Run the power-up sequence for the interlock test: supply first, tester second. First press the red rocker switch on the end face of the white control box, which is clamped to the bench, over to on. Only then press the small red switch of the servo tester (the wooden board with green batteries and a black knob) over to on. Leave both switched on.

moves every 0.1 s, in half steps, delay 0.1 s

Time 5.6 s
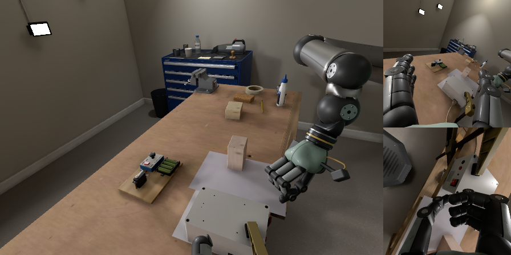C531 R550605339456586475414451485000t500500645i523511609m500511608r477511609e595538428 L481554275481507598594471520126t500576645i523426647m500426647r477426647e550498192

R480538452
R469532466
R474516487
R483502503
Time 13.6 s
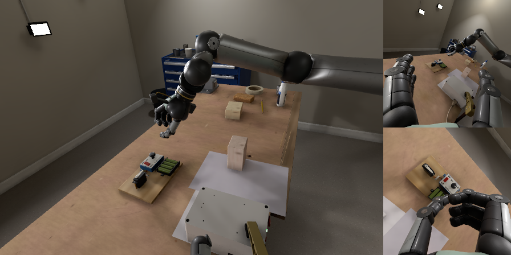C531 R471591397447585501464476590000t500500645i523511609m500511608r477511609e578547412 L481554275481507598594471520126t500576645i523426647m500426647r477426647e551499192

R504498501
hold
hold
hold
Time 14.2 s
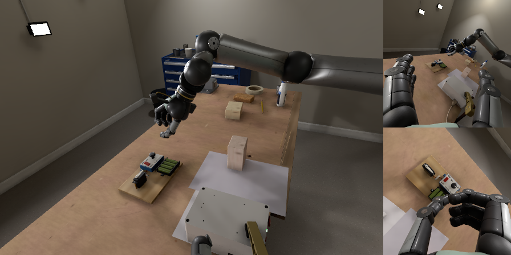C531 R471591397447585501464476590000t500500645i523511609m500511608r477511609e578547412 L481554275481507598594471520126t500576645i523426647m500426647r477426647e551499192

done
